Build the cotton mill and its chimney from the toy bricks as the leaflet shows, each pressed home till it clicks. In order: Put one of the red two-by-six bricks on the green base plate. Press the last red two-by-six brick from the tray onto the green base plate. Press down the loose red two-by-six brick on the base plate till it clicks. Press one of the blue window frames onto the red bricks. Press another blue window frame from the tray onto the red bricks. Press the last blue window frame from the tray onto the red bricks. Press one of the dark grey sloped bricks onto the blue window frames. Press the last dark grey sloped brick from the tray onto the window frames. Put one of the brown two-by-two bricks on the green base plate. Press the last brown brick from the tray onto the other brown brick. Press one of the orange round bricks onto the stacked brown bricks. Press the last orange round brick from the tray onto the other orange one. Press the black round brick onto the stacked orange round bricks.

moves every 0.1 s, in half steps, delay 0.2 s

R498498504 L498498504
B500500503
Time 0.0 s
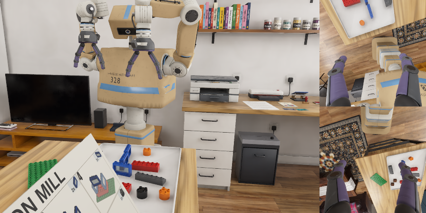C514 R418526543501600500592499461126t500426646i500574647e404467600 L479534517499600501407499538126t500575646i500426647e528467545

B501501510
B502503520
B502504531
B502506541
B503507550
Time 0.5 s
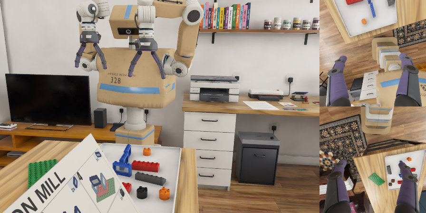C514 R422526539501600500594499466126t500426646i500574647e406467596 L485534518499600501405499533126t500575646i500426647e533467548

B504508558
B505509566
B505510572
B505510577
B505511580
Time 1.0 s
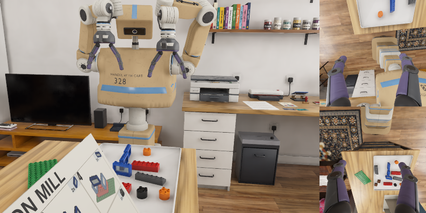C514 R444526529501600501599499488126t500426646i500574647e416467581 L510534521499600500401499511126t500575646i500426647e550467562

B505511583
B505512584
B505512585
B505511582
B505510579
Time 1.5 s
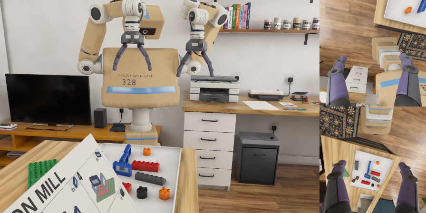C514 R476526524500600501598500517126t500426646i500574647e434467565 L541534535499600500402499482126t500575646i500426647e567467585

B505510575
B505510569
B504509561
B503507553
B503505543
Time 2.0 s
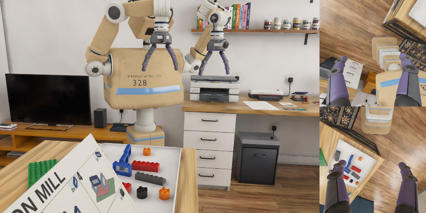C514 R504526526500600501591500542126t500426646i500574647e452467555 L564534554499600500410499457126t500575646i500426647e576467610

B503504533
B502503523
B501502513
B501501508
B502501514
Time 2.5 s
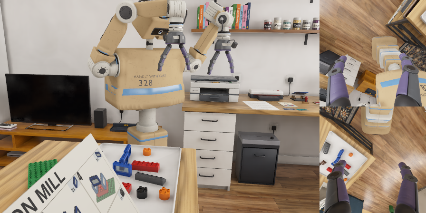C514 R515526529500600501586500552126t500426646i500574647e461467553 L572534564499600500415499447126t500575646i500426647e578467620

B504502527
B506502542
B508503555
B509504566
B510505572
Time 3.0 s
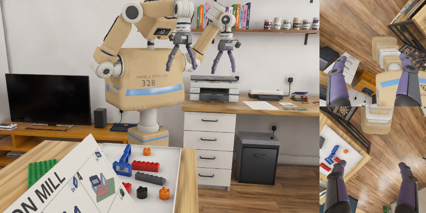C514 R529526533500600501577499563126t500426646i500574647e470467549 L580534576499600500423499436126t500575646i500426647e579467630

B511505574
B511505574
B510505571
B510504565
B508503553
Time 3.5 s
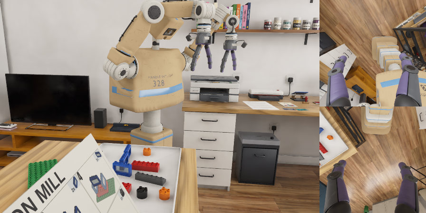C514 R551526544500600501560500580126t500426646i500574647e491467546 L590534598499600499441499420126t500575646i500426647e575467652

B506502541
B504502526
hold
hold
hold
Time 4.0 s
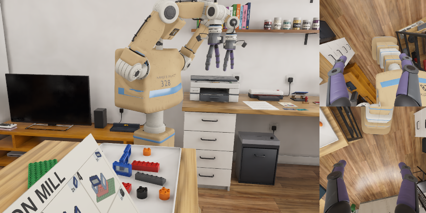C514 R561526552500600501550500587126t500426646i500574647e502467546 L593534610499600499451499413126t500575646i500426647e572467662

hold
hold
hold
hold
R494502498504498502500
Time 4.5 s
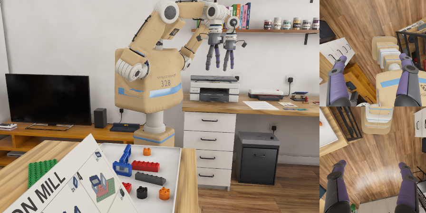C514 R561526552500600501550499587126t500426646i500574647e502467546 L593534610499600499451499413126t500575646i500426647e572467662

R494508500509494504500
R494514500517490505500
R492520499523486507500
R488524497529482508500
R486528497536478508500
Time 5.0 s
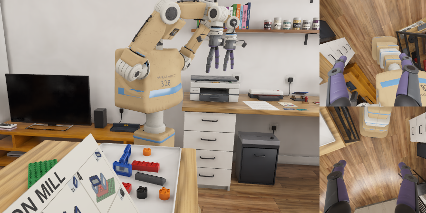C514 R560529553495599511544492589126t500426646i500574647e504468539 L593534610499600499451499413126t500575646i500426647e572467662

R487530495541476506500
R486530492546476504500
R485530485552478500500e513568380
R483530478558480496500e505584372
R483530469558484490500e491596375
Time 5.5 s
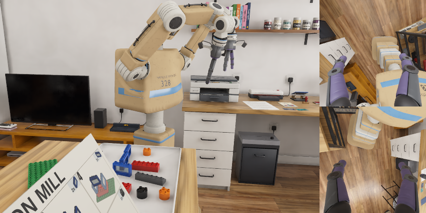C514 R557537552485588545526459588126t500426646i500574647e507478513 L593534610499600499451499413126t500575646i500426647e572467662

R480532459558490485500e475610377
R479534446556498480500e457620385
R477536434551504476500e439622397
R472544421546512472500e418626410
R463550411538520470500e396618427
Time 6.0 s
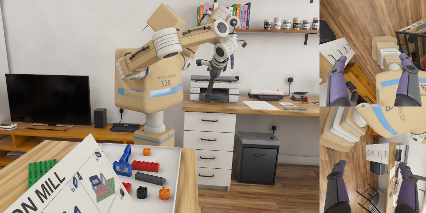C514 R553545541493558581511419558126t500426646i500574647e498507482 L593534610499600499451499413126t500575646i500426647e572467662

R454556403527528470500e376608444
R442560398515534474500e364586463
R430562397505536478500e358564482
R419562397492536482500e357538501
R410556404482534486500e363514513
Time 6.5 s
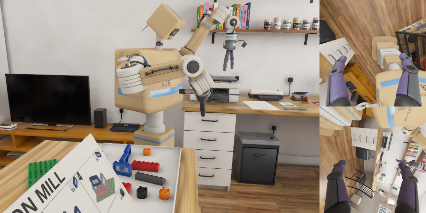C514 R541559515527537589500408539126t500426646i500574647e464532469 L593533609499600499451499413126t500575646i500426647e572467662

R403548410471530492500e373488523
R397540419464524498500e388464530
R396530427459520505500e403448536
R400518437458514508500e421440539
R407508448456506512500e443432537
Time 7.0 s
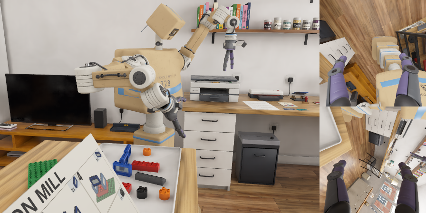C514 R517572491550555567506421560126t500426646i500574647e431528475 L593533609499600499451499413126t500575646i500426647e572467662

R419500460459500516500e462424534
R430494465461496516500e476424531
R441490471465494516500e489430528
R452488480470492516500e497442523
R462488487477490514500e504450517
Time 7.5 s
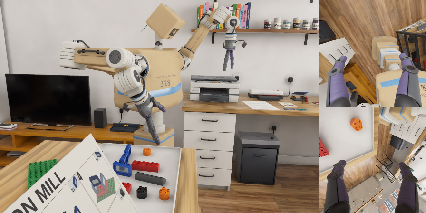C514 R497573479543580542514448584126t500426646i500574647e420508485 L593533609499600499451499413126t500575646i500426647e572467662

R472488490482492512500e508460512
R481490494488494508500e508472508
R490494498491496505500e507484505
R496496500
hold
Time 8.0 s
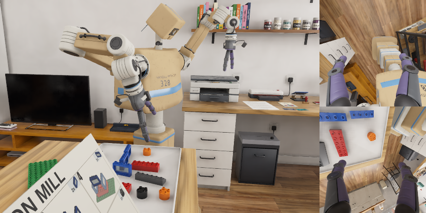C514 R490572475533589532513462592126t500426646i500574647e421499488 L593534609499600499451499413126t500575646i500426647e572467662

hold
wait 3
R500496506
R500494506
hold
hold
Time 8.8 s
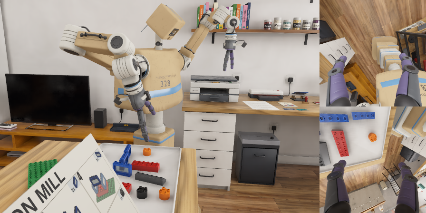C514 R490571476532589532513462592126t500426646i500574647e421499488 L593534609499600499451499413126t500575646i500426647e572467662

hold
R497512492t500512500i500488500
R496526479
R493534469495500507500t500511500i500489500
R493534469488500512500t500507499i500490499
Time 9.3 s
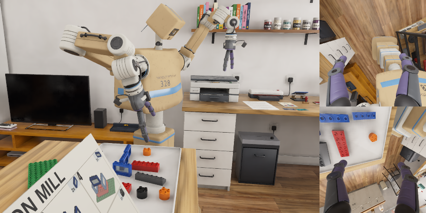C514 R490574473533589532513462592113t500435647i500565647e422500487 L593534609499600499451499413126t500575646i500426647e572467662

R495530474482500518500t500506500i500489500
R496526479476500522500t500506500i500489500
R497524481474502526500t500506500i500488500
R498524480473502528500t500507500i500489500
R497524481474500526500t500507500i500489500
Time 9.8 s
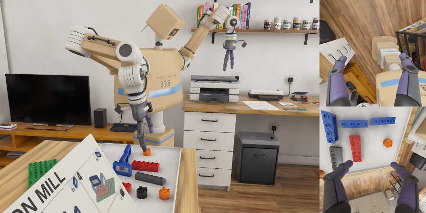C514 R488583466517597517518480596088t500445646i500550647e430499483 L593534609499600499451499413126t500575646i500426647e572467662

R496522483478500521500t500508500i500488500
R495522481484500513500t500508500i500488500
R496522479491500507500t500508500i500495500
R496516483t500508500i500495500
R497508492t500509500
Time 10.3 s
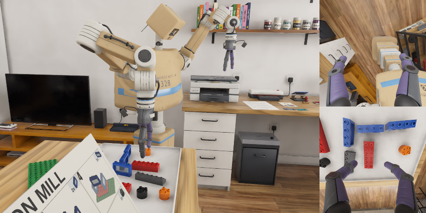C514 R487591459500600502520498598061t500456646i500534647e440496479 L593534609499600499451499413126t500575646i500426647e572467662

R498502499t500502500i500493499
R499498502t500510498i500482495
Rt500503499i500496499
Rt500512498i500489497
Rt500500501i500510502
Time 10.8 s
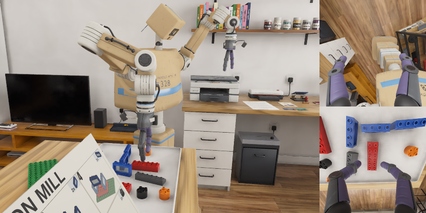C514 R487592458500600501520499598037t500468645i500522644e441497479 L593534609499600499451499413126t500575646i500426647e572467662

Ri500509502
hold
hold
R498510504
R497524503
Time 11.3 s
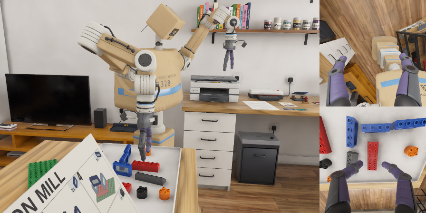C514 R487592458500600501520499598047t500468646i500531647e441497479 L593534609499600499451499413126t500575646i500426647e572467662

R497532503
R497534503
R497530503
R497522503
hold
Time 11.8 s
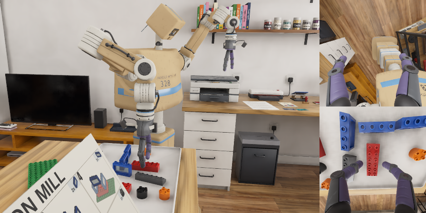C514 R487601458500600501520499598047t500468646i500531647e442502477 L593534609499600499451499413126t500575646i500426647e572467662

R499500502
hold
hold
Rt500505500i500495500
hold
Rt500505500i500495500
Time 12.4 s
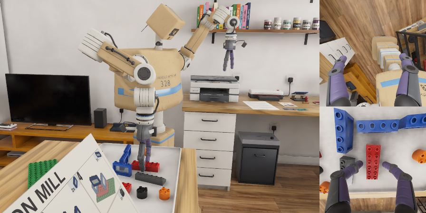C514 R487602458500600501520499598047t500468646i500531647e442503476 L593534609499600499451499413126t500575646i500426647e572467662

Rt500505500i500495500
Rt500505500i500495500
Rt500505500i500495500
Rt500505500i500495500
Rt500501500i500499500
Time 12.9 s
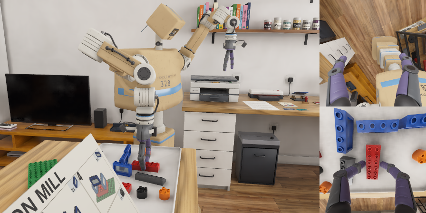C514 R487602458500600501520499598031t500476646i500524647e442503476 L593534609499600499451499413126t500575646i500426647e572467662

Rt500509497i500486496
Rt500518492i500473488
R498494504t500525489i500464482
R498484504
R499470502
R498456504
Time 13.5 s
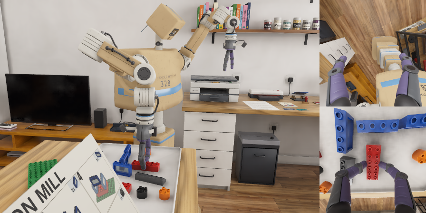C514 R487602458500600501520499598025t500479645i500521646e441502476 L593534609499600499451499413126t500575646i500426647e572467662

R498448506
R497448503
R497458501499500502500
R499474502
hold
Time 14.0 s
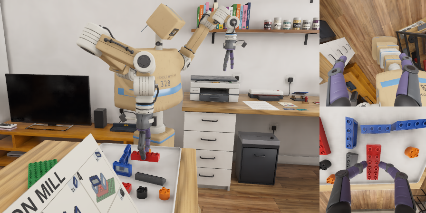C514 R486590458500600501520499598025t500479645i500521646e440496480 L593533609499600499451499413126t500575646i500426647e572467662

R498496504
hold
hold
R495480502
R485464500
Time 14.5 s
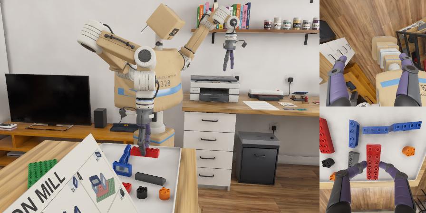C514 R486589458500600501520499598025t500479645i500521646e440496480 L593534609499600499451499413126t500575646i500426647e572467662

R456466497500502500500
R426480491500508500500
R404494486500520500500
R396500485500530500500
R396506485500536500500
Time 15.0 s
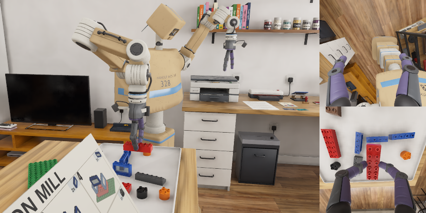C514 R476584456500600501524499597025t500479645i500521646e429495485 L593534609499600499451499413126t500575646i500426647e572467662

R393508486499538502500
R395508487499538502500
R398506486499536502500
R396508485499538502500
R396508485499538502500
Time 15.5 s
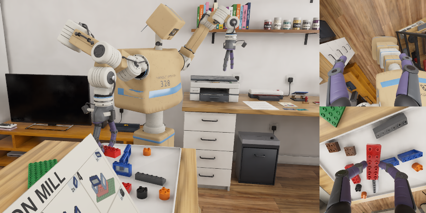C514 R449587451501600501553498585025t500479645i500521646e417495494 L593534609499600499451499413126t500575646i500426647e572467662

R396508485500536500500
R394510484500538500500
R395512487501538503500
R397514488499536502500
R403516488499532502500
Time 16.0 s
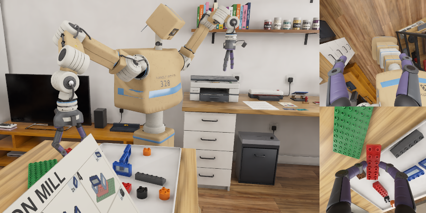C514 R421590446502600502578497562025t500479645i500521646e413497497 L593534609499600499451499413126t500575646i500426647e572467662

R412518487499526502500
R432524491499516502500
R457526495
R481522499
R496516500
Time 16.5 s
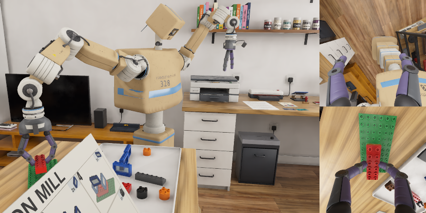C514 R400596442502600502590497543025t500479645i500521646e412504494 L593534609499600499451499413126t500575646i500426647e572467662

hold
hold
hold
hold
R503502503
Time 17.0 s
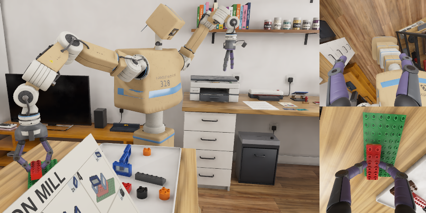C514 R398599442502600501590498543025t500479645i500521646e412505493 L593534609499600499451499413126t500575646i500426647e572467662

R507506505
R507506505500502500500
R505502504
R503500503
hold
hold
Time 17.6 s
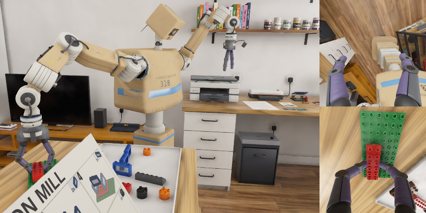C514 R399601442502600501591498542025t500479645i500521646e411506493 L593534609499600499451499413126t500575646i500426647e572467662

hold
R501500503
R501504503
R502504505500498500500
hold
R502500501
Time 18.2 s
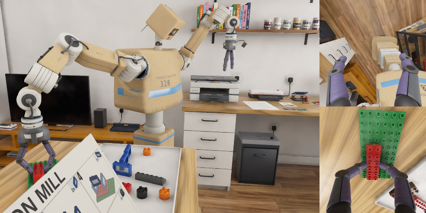C514 R400601442501600501590498543025t500480645i500521646e411506493 L593534609499600499451499413126t500575646i500426647e572467662

R499500497
R496500498
R493502501
R495502507
R500500511
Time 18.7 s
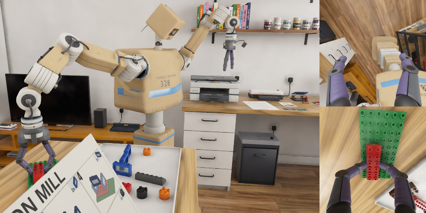C514 R399602442502600501590498543025t500480645i500521646e412507493 L593534609499600499451499413126t500575646i500426647e572467662

R504500510
R509500504
R505502498
R500502494
R497504497
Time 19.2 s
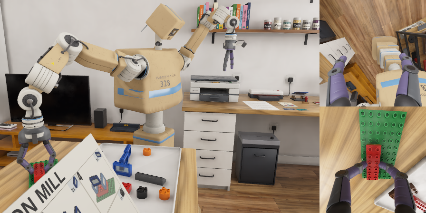C514 R400602443501600501590498543025t500480645i500521646e411506493 L593534609499600499451499413126t500575646i500426647e572467662

R497506503
R496504505
R498500504
R498500504
hold
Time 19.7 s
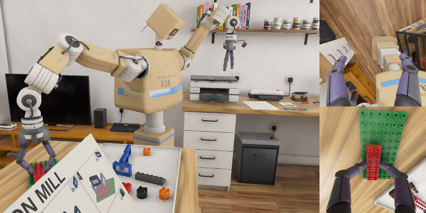C514 R400602442502600501590498543025t500480645i500521646e412507493 L593534609499600499451499413126t500575646i500426647e572467661

hold
Rt500512496i500481493
R497498503t500501500i500499500
Rt500498500i500502500
R498494504t500496500i500503500
R503480503t500489500i500509500
R513466499t500483500i500515500
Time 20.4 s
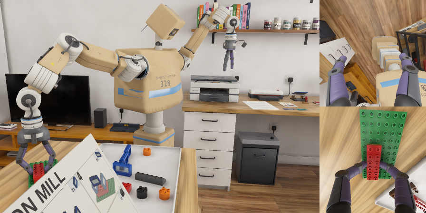C514 R400602442502600501590498543029t500478645i500524646e412507493 L593534609499600499451499413126t500575646i500426647e572467662

R538460492498504499500t500488500i500512500
R565462484500510500500i500506500
R588470476500520500500
R600478472500530500500
R604480469500534500500
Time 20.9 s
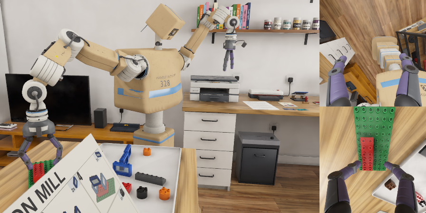C514 R409594439501600501592498539057t500463646i500536646e415502492 L593534609499600499451499413126t500575646i500426647e572467662

R604482469500536500500
R601482470500534500500e554500459
R604482469500534500500e566490460
R605484470501534498500e576488462
R603488471499534497500e578496463
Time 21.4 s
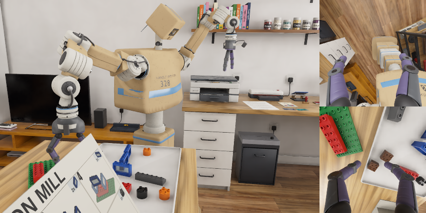C514 R435589430500600501600500509057t500463646i500536646e427503483 L593533609499600499451499413126t500575646i500426647e572467662

R598490471499530497500
R591494473498526499500
R568508483499516497500
R543516490499506497500
R517516496
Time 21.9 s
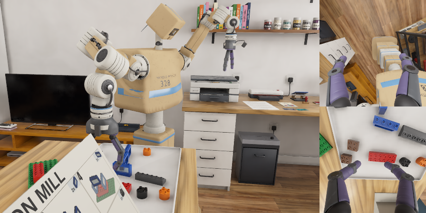C514 R460588422500600501598500482057t500463646i500536646e446502475 L593534609499600499451499413126t500575646i500426647e572467662

R504510500
R499504502
hold
hold
R498496504
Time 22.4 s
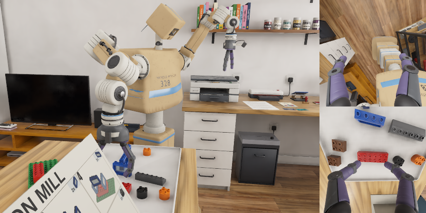C514 R464592421501600500598499481057t500463646i500536646e447504474 L593533609499600499451499413126t500575646i500426647e572467662

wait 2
Rt500488500i500512500
Rt500480500i500524500
Rt500477500i500523500
Rt500485500
hold
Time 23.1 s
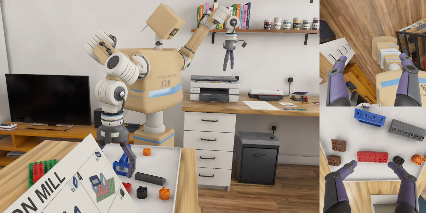C514 R464592421501600500598499481093t500445646i500555647e447504474 L593534609499600499451499413126t500575646i500426647e572467662

hold
hold
hold
hold
hold
R500504504
